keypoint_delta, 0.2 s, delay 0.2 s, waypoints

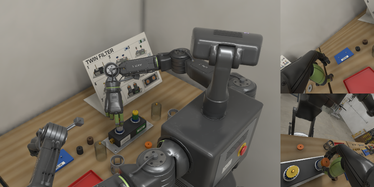R -88 918 962, 1 100 0, 11 0 -99, 25, tips 15 26 124, 23 67 125, 6 66 125, -10 42 56, -22 42 51. L -312 839 696, -1 100 0, 72 1 -69, 35, tips 15 -22 124, 24 -72 125, 7 -72 126, -10 -40 66, -21 -39 60. Base. Camera 1862, 0 62 78, 100 -1 0

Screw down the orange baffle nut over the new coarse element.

R502497501518500481477500517t503519494i499490497m500493497r500499501l500500500 L499500499505500498498501504t500500500i500500500r500500499l500500499 B500500500
